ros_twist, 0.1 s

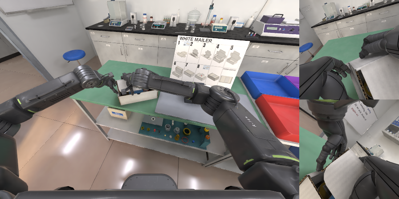R 559 124 903, 27 19 -94, 78 53 33, 81, tips 13 -15 100, 18 97 99, 4 98 100, -10 94 101, -24 91 83. L 566 196 885, 10 -37 -92, -96 -29 1, 61, tips 14 -3 104, 18 -77 105, 4 -76 105, -11 -77 102, -23 -77 91. Base. Head 0 48. Camera 128 1 1273, 67 0 -74, 0 -100 0

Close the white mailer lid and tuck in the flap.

right_twist: {linear: {x: -0.005, y: 0.004, z: 0.004}, angular: {x: 0.07, y: -0.08, z: 0.00}}
right_gripper: {position: 0.081}
right_thumb: {thumb_x: 0.000, thumb_y: 0.000, thumb_z: 0.000}
right_index: {index_x: 0.000, index_y: 0.000, index_z: 0.000}
right_middle: {middle_x: 0.000, middle_y: 0.000, middle_z: 0.000}
right_ring: {ring_x: 0.000, ring_y: 0.000, ring_z: 0.000}
right_little: {little_x: 0.000, little_y: 0.000, little_z: 0.000}
left_twist: {linear: {x: 0.000, y: 0.000, z: 0.000}, angular: {x: 0.00, y: 0.00, z: 0.00}}
left_gripper: {position: 0.060}
left_thumb: {thumb_x: 0.000, thumb_y: 0.000, thumb_z: 0.000}
left_index: {index_x: 0.000, index_y: 0.000, index_z: 0.000}
left_middle: {middle_x: 0.000, middle_y: 0.000, middle_z: 0.000}
left_ring: {ring_x: 0.000, ring_y: 0.000, ring_z: 0.000}
left_little: {little_x: 0.000, little_y: 0.000, little_z: 0.000}
cmd_vel: {linear: {x: 0.000, y: 0.000}, angular: {z: 0.00}}
head: {pan: 0.00, tilt: 0.00}
